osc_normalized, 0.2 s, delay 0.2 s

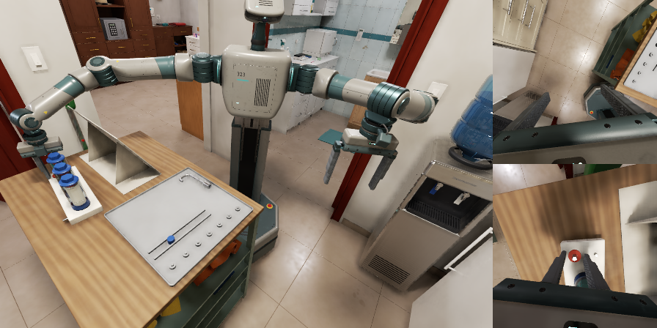R 467 -808 43, 0 0 -100, -63 78 0, 44. L 587 345 298, 0 0 -100, 0 -100 0, 128. Base. Camera 1141 53 727, -80 -4 -60, -11 99 8

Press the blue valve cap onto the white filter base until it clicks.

[0.003, 0.001, 0.082, 0.000, 0.000, 0.000, 0.31, 0.000, 0.000, 0.000, 0.000, 0.000, 0.000, -1.00, 0.000, 0.000, 0.000]
